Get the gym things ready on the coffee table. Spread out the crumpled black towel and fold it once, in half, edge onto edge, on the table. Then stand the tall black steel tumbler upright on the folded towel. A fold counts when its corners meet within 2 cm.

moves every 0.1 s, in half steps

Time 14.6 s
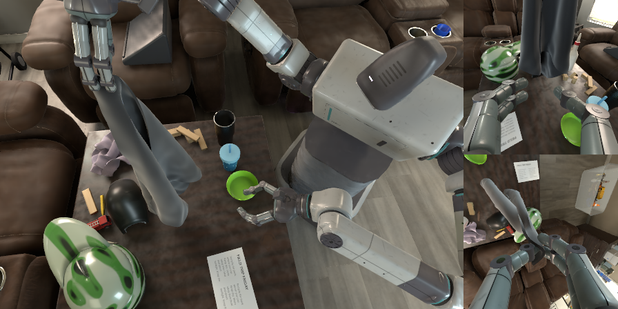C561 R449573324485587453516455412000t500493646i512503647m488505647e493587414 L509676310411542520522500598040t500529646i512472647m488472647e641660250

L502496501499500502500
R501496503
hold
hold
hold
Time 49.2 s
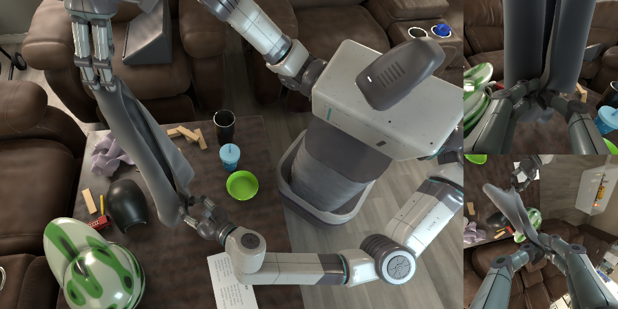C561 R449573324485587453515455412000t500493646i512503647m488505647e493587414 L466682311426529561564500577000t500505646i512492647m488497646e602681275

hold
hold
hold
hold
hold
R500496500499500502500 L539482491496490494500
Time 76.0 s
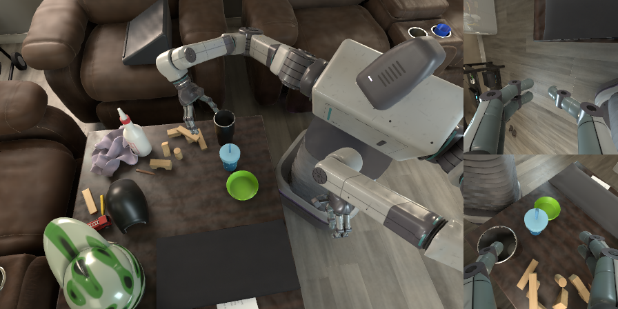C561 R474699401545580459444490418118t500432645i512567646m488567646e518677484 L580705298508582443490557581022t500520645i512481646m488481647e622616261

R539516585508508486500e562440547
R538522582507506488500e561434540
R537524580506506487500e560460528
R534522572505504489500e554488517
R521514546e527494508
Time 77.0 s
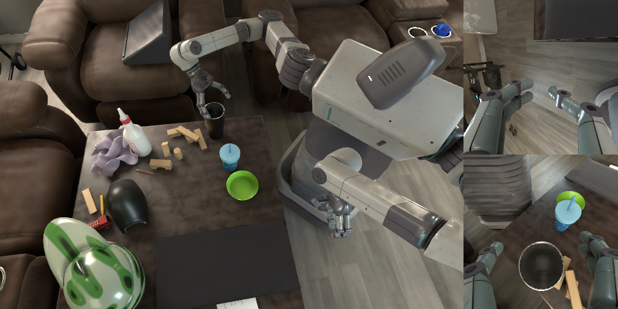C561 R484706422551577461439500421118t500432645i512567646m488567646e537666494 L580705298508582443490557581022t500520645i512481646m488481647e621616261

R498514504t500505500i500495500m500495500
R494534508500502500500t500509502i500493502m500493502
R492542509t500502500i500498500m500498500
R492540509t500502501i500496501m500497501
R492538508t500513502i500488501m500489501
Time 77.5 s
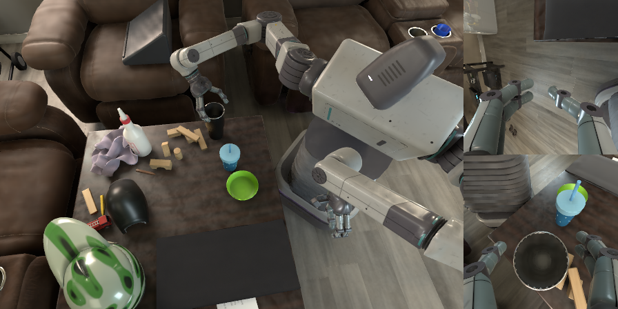C561 R482714424551576460438500421109t500437646i512562647m488562647e537667494 L580705298508582443490557581022t500520645i512481646m488481647e621616261

R492540508t500500499i500501500m500501500e486496498
R492540508t500508501i500494501m500494501
R492538508t500493498i500506499m500505499
R495522507
R499504502
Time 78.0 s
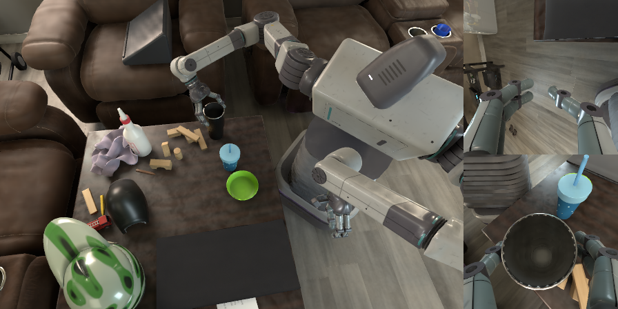C561 R479725426551576460438500421105t500438646i512560647m488560647e535667493 L580705298508582443490557581022t500520645i512481646m488481647e621616261

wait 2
Rt500505500i500498500m500499500
Rt500508500i500496500m500496500
Rt500507500
Rt500503500i500496500m500496500
Ri500496500m500496500
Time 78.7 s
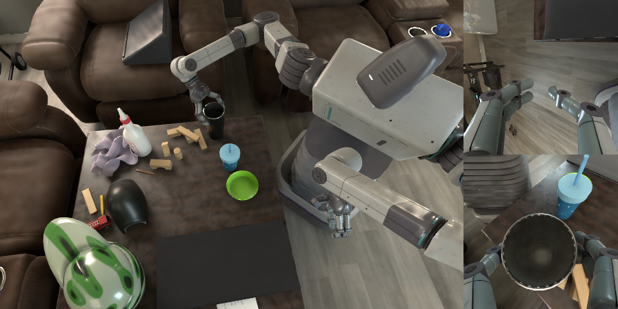C561 R479724426551576461438500421095t500444646i512557647m488557647e535667493 L580705298508582443490557581022t500520645i512481646m488481647e621616261

Ri500496500
Rt500501500i500496500m500496500
Rt500502500i500496500m500496500
Rt500503500i500496500m500496500
Rt500503500i500496500m500496500
Rt500503500i500496500m500496500
Rt500503500i500496500m500496500
Rt500503500i500496500m500496500
Rt500499500i500495500m500496500
Rt500498500m500501500
Rt500505500i500497500m500497500
Rt500518500i500490500m500489500
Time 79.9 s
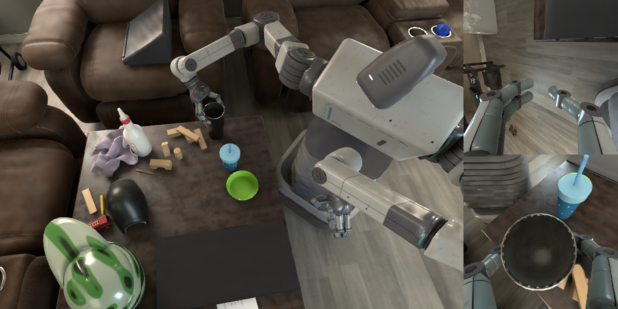C561 R479724426551576461438500421084t500447645i512547647m488548647e535667493 L580705298508582443490557581022t500520645i512481646m488481647e621616261

Rt500529497i500481498m500480498
Rt500530496i500478497m500477497
Rt500529496i500476497m500475497
Rt500529496
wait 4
R500498500
hold
hold
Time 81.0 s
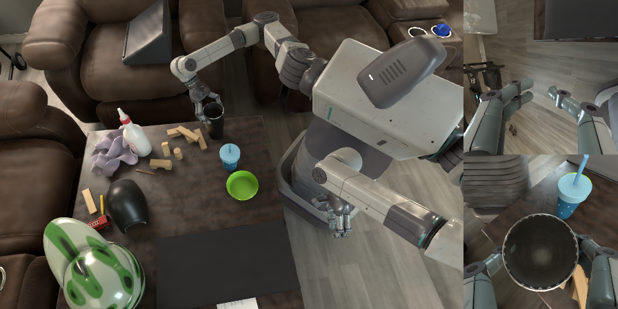C561 R479724426551577461438500421078t500452645i512546647m488547647e535667493 L580705298508582443490557581022t500520645i512481646m488481647e621616261

hold
R503460499
R503422499
R501404498
R500406496e485484500
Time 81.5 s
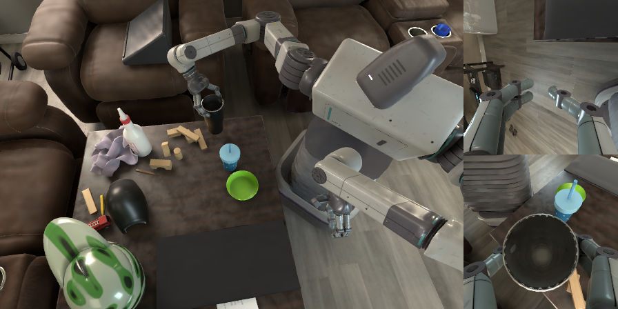C561 R479709425551577461438500421078t500452645i512546647m488547647e536667493 L580705298508582443490557581022t500520645i512481646m488481647e621616261

R493412477
R483424453
R471448426
R465474410
R464486403e406476465
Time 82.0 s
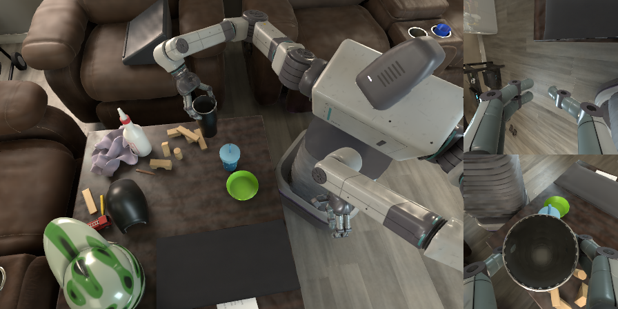C561 R472696408551577461439501421078t500452645i512546647m488547647e521664490 L580705298508582443490557581022t500520645i512481646m488481647e621616261

R465488400
R472492398
R482496396
R492498394
R503498394
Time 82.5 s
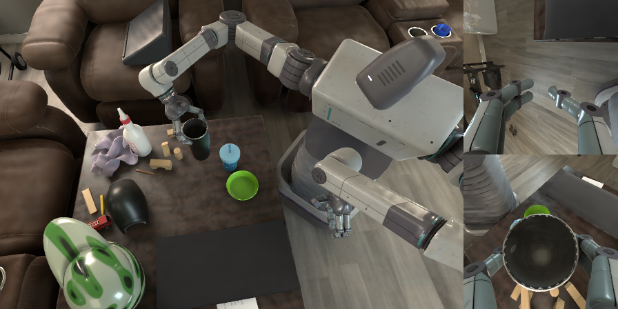C561 R466696380552576461439501421078t500452645i512546647m488547647e500657478 L580705298508582443490557581022t500520645i512481646m488481647e621616261

R513502395
R523504397
R529506395
R531508394
R532508396
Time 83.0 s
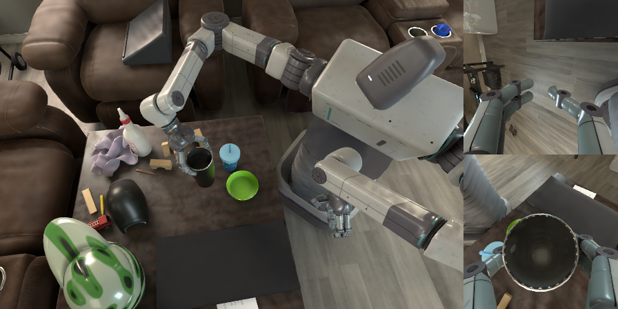C561 R473699351551577461439501421078t500452645i512546647m488547647e485649463 L580705298508582443490557581022t500520645i512481646m488481647e621616261

R531506398
R532506396e454472415
R532508396e456476406
R532508396e461480404
R530506397e467482401
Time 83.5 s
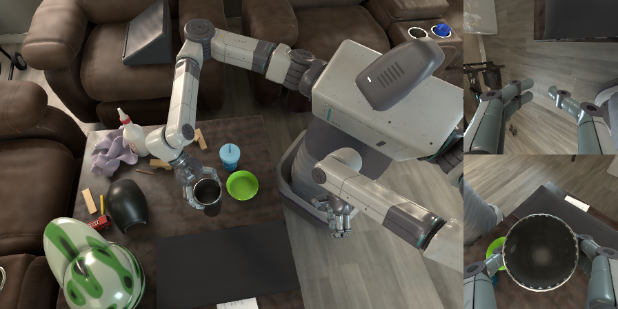C561 R481702322551577461439501421078t500452645i512546647m488547647e473642441 L580705298508582443490557581022t500520645i512481646m488481647e621616261

R532506396
R531506398
R532506396
R530508395
R529510399
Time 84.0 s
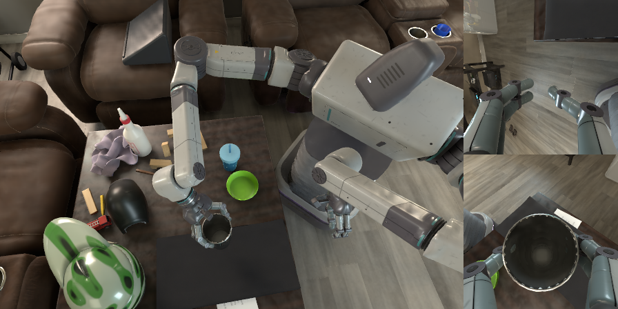C561 R489705294551577461439501421078t500452645i512546647m488547647e469638413 L580705298508582443490557581022t500520645i512481646m488481647e621616261

R527516407e505514399
R519536436
R510556467
R504558491
R500546500
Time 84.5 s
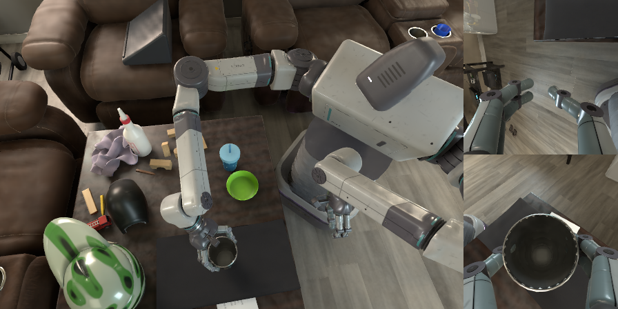C561 R492718282551577461439501421078t500452645i512546647m488547647e470642397 L580705298508582443490557581022t500520645i512481646m488481647e621616261

R501532503
R501520503
R501508503
R502500501
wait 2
R502498501t500522498i500482499m500481499
R502500501t500507500i500494500m500494500
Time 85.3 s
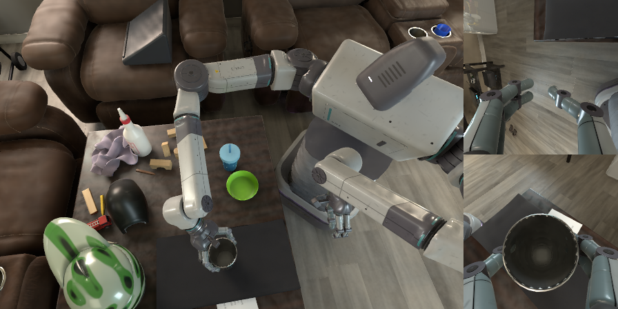C561 R492722282551576461438501421078t500452645i512546647m488547647e470644396 L580705298508582443490557581022t500520645i512481646m488481647e621616261

Rt500499500i500501500m500501500
Rt500499500i500501500m500501500
Rt500499500i500502500m500502500
R502498501t500498500i500502500m500502500
Rt500495500i500506500m500505500
Rt500489500i500511500m500510500
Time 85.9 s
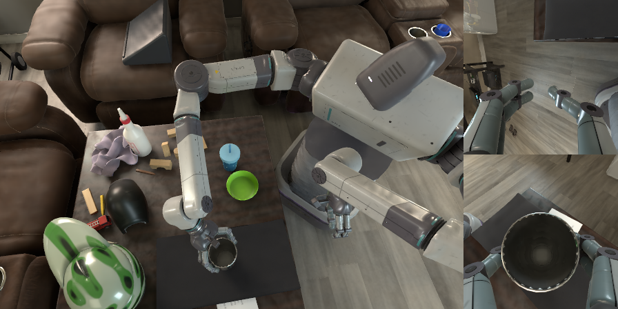C561 R492723282551577461438501421086t500448645i512550647m488551647e470645396 L580705298508582443490557581022t500520645i512481646m488481647e621616261

Rt500487500i500515500m500515500
R501492503t500488500i500512500
R492472508t500492500
R485452513
R481440518t500499501
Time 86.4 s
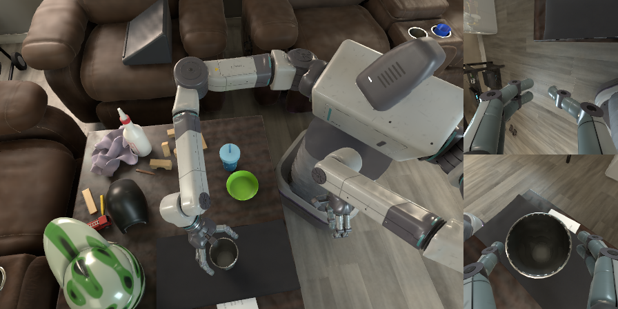C561 R490718283551577461438500421116t500432645i512565647m488566647e469643398 L580705298508582443490557581022t500520645i512481646m488481647e621616261

R482440521t500501500
R482440531t500501500
R481440544
R479444558
R481448568
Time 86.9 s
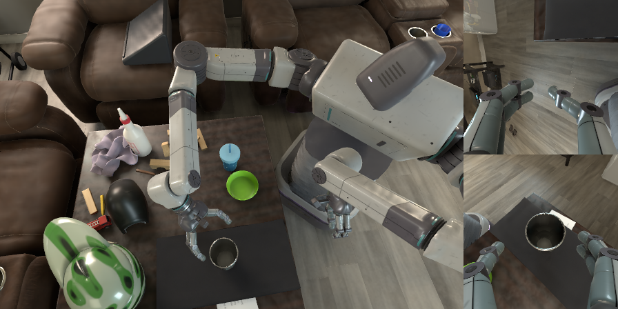C561 R484703293551577460438500421115t500433646i512565647m488566647e469637410 L580705298508582443490557581022t500520645i512481646m488481647e621616261

R483452573
R482452575
R481454573e507508560
R481452574
R482452575
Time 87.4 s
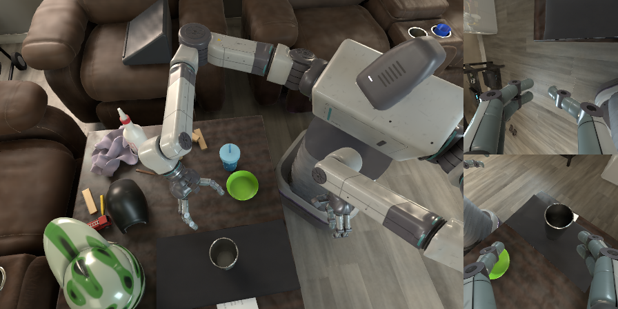C561 R479691313551576460438500422115t500433646i512565647m488566647e471638431 L580705298508582443490557581022t500520645i512481646m488481647e621616261

R486456568
R491472542
R498488514
hold
hold
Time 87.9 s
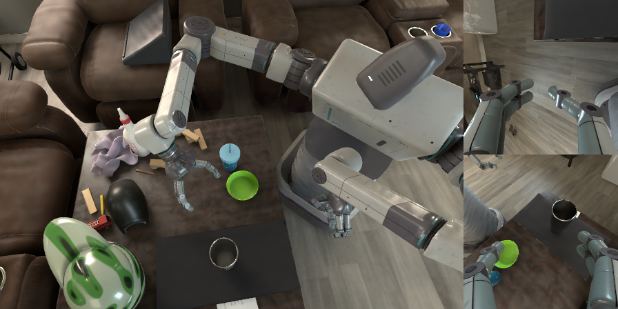C561 R476685323551576461438500421115t500433646i512565647m488566647e473638439 L580705298508582443490557581022t500520645i512481646m488481647e621616261

hold
hold
hold
hold
hold
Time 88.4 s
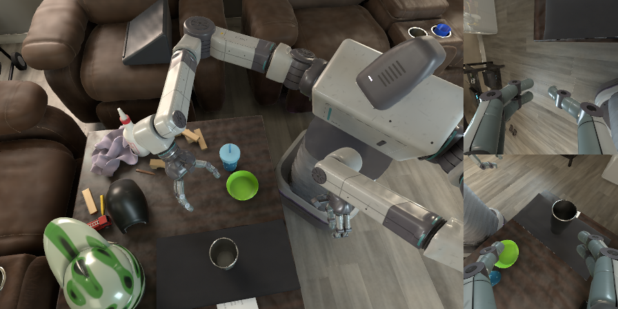C561 R476685323551577461438501421115t500433646i512565647m488566647e473638439 L580705298508582443490557581022t500520645i512481646m488481647e621616261

hold
hold
hold
hold
hold
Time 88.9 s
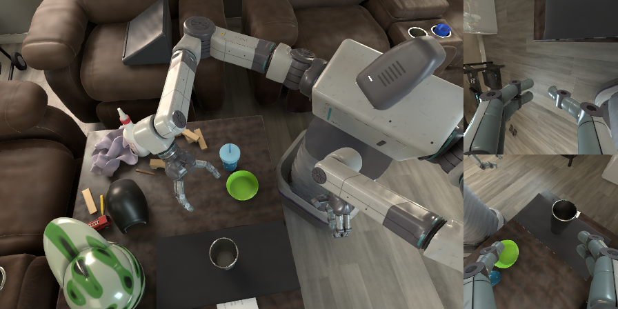C561 R476685323551577461438501421115t500433646i512565647m488566647e473638439 L580705298508582443490557581022t500520645i512481646m488481647e621616261

done
